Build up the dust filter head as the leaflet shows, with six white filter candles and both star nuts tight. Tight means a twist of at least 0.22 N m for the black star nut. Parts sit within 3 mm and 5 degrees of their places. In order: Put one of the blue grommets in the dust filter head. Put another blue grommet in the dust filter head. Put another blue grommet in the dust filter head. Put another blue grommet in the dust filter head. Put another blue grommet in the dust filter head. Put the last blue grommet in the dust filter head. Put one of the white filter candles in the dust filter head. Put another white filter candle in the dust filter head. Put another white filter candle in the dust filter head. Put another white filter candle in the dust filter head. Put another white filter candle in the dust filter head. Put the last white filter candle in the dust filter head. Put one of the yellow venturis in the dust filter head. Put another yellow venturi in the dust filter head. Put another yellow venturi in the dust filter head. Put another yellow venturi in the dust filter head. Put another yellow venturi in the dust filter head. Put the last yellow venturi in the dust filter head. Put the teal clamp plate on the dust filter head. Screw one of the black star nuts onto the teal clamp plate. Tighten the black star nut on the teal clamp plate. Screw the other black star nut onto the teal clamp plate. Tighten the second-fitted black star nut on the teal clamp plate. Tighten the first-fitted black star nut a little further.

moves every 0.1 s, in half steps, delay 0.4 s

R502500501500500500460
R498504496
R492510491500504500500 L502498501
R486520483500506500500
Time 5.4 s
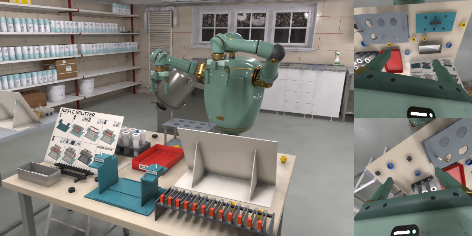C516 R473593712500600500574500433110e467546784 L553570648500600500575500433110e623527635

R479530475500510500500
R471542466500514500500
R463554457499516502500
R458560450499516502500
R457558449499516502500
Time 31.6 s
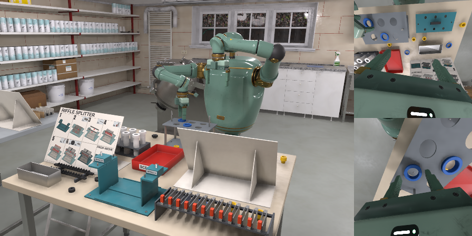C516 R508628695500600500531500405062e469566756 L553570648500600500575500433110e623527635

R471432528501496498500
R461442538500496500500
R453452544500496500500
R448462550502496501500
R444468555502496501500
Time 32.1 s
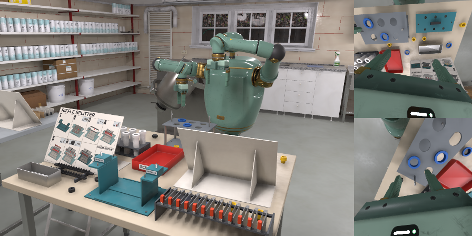C516 R505607697500600500534500406062e469553760 L553570648500600500575500433110e623527635

R444472555501496498500
R447476552
R453480544502498501500
R462484536
R473486527
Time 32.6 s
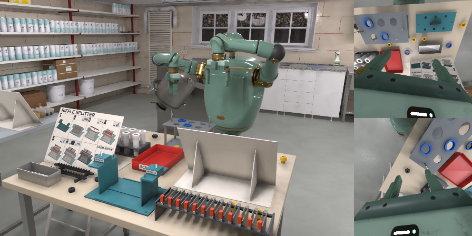C516 R492594710500600499538499407062e467547778 L553570648500600500575500433110e623527635

R480490517
R488494511
hold
R500498500
hold
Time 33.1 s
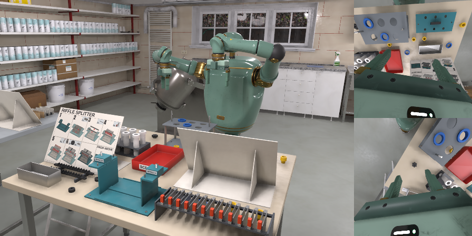C516 R480589721501600500539499408062e468546792 L553570648500600500575500433110e623527635

hold
L495508496500500500460
L489518491
L481528485
L474540478
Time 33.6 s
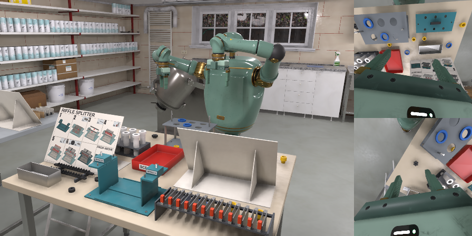C516 R479588722501600500539500408062e468546793 L553570648500600500575500433110e623527635

L468552473500506500500
L463562469500514500500
L463566467499516502500
L462568464499516502500
L462566464499518502500
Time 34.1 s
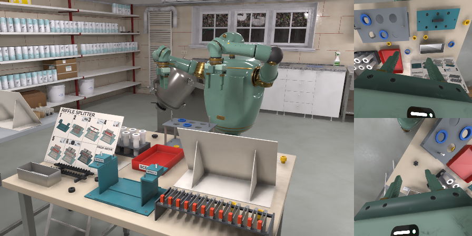C516 R479588722501600500539500408062e468546793 L549577645500600500575500433070e619531634

L460566464499518502500
L458570466499516502500
L461572465499516502500
L466572469499518502500
L468572473499518502500
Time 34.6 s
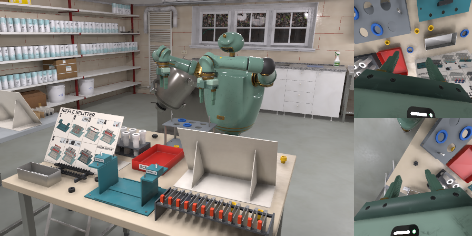C516 R479588722501600500539500408062e468546793 L539593636501600501565500424070e610545630

L471574476499518502500
L475578480499516502500
L480580483499516502500
L485582487499518502500
L488584490499516502500
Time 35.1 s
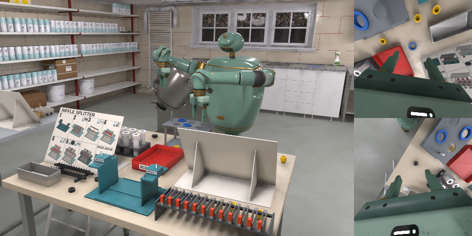C516 R479588722501600500539500408062e468546793 L528615626501600501551500414070e600560631

L492582491499514502500
L497572495
L500562497
L500552500
L499542502499502502500
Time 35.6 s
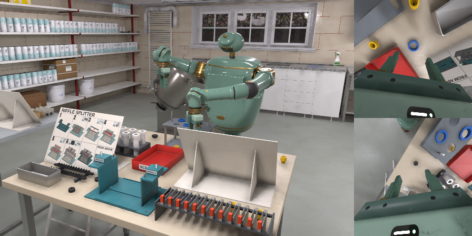C516 R479588722501600500539500408062e468546793 L523635622501600501538500407070e593575635

L500530500
L500518500
L500508500
hold
hold
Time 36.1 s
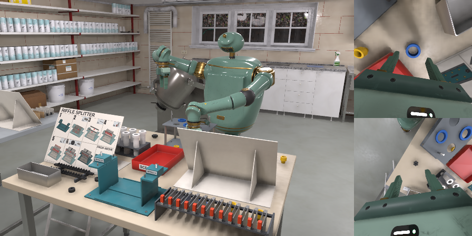C516 R479588722501600500539500408062e468546793 L522655621501600500533500405070e590585638

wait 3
L502498501
hold
hold
L501512498
L501528498
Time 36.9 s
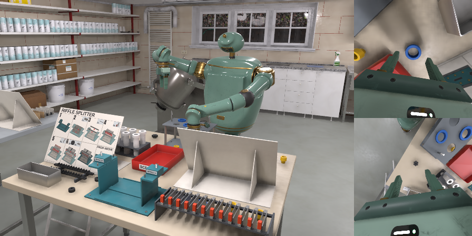C516 R479588722501600500539500408062e468546793 L522657621500600500533500405070e590586639

L500534500
L500534500
L500526500
L502518501
hold
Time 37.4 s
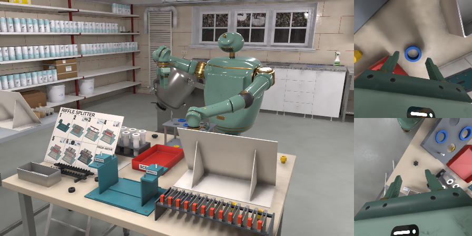C516 R479588722501600500539500408062e468546793 L522661621500600500532500405070e589588640

hold
hold
L500500500499500502495
hold
L500500500500500500495
